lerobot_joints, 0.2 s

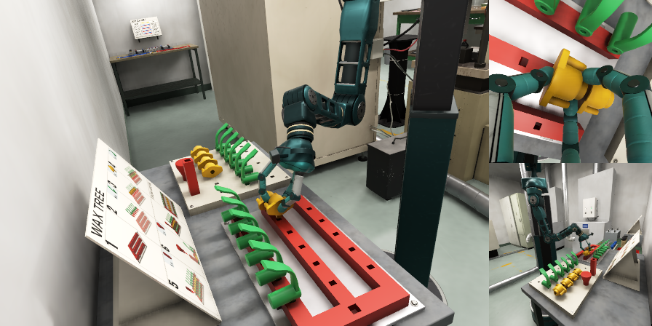R joints -74 7 112 22 -78 113, 201 433 936, 34 31 -89, 70 -72 2, 34, tips 0 -28 152, 21 12 151, -21 12 152. Torso joints 746. Base. Camera -58 1035 1369, 43 -78 -44, -90 -43 -13
{"j1.pos": -73.7, "j2.pos": 7.4, "j3.pos": 111.6, "j4.pos": 22.4, "j5.pos": -78.4, "j6.pos": 113.0, "grip.pos": 23, "thumb_x.pos": 0.0, "thumb_y.pos": -27.6, "thumb_z.pos": 152.0, "index_x.pos": 21.1, "index_y.pos": 12.2, "index_z.pos": 151.4, "middle_x.pos": -21.4, "middle_y.pos": 12.3, "middle_z.pos": 151.5, "t1.pos": 745.5, "forward.pos": 0.0, "left.pos": 0.0, "turn_left.pos": 0.0}

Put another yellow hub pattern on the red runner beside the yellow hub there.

{"j1.pos": -73.9, "j2.pos": 7.1, "j3.pos": 111.2, "j4.pos": 22.1, "j5.pos": -77.3, "j6.pos": 112.5, "grip.pos": 13, "thumb_x.pos": 1.0, "thumb_y.pos": -8.5, "thumb_z.pos": 143.9, "index_x.pos": 9.1, "index_y.pos": -4.8, "index_z.pos": 143.4, "middle_x.pos": -11.9, "middle_y.pos": 3.1, "middle_z.pos": 147.1, "t1.pos": 745.5, "forward.pos": -0.2, "left.pos": 0.0, "turn_left.pos": 0.0}
